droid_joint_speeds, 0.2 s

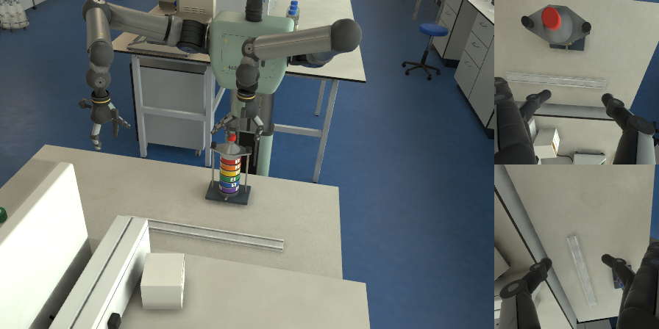R joints 130 63 -134 105 -79 14 -44, 482 -429 340, 0 0 -100, -98 17 0, 79, tips 0 -49 145, 23 102 129, 0 47 147, -23 101 131. L joints 121 19 -105 125 -69 21 108, 384 36 378, -1 0 -100, -2 100 0, 80, tips 0 49 144, 23 -101 130, 0 -48 146, -23 -102 129. Torso joints 883. Base. Camera 1651 207 1162, -81 -9 -58, -16 98 7

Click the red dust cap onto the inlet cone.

[0.01, 0.01, 0.00, 0.01, -0.01, 0.00, -0.01, 0.37, 0.000, 0.000, 0.000, 0.000, 0.000, 0.000, 0.000, 0.000, 0.000, 0.000, 0.000, 0.000, -0.03, 0.15, -0.22, -0.36, -0.08, 0.00, -0.40, 0.36, 0.000, 0.000, 0.000, 0.000, 0.000, 0.000, 0.000, 0.000, 0.000, 0.000, 0.000, 0.000, -0.001, 0.000, 0.000, 0.00]
